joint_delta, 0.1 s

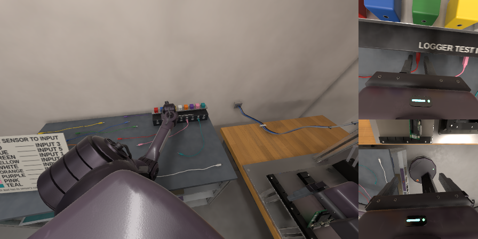R joints 147 46 -115 137 -74 39 -148, 325 -158 1167, 0 0 -100, -56 -83 0, 110. L joints 15 11 22 81 26 -79 2, 522 517 859, 23 27 -94, 78 -62 1, 30. Torso joints 800. Base. Head 42 45. Camera 115 55 1513, 52 47 -71, 67 -74 0

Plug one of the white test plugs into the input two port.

R501500500500500501500500 L527481502483621516375500 B500500500
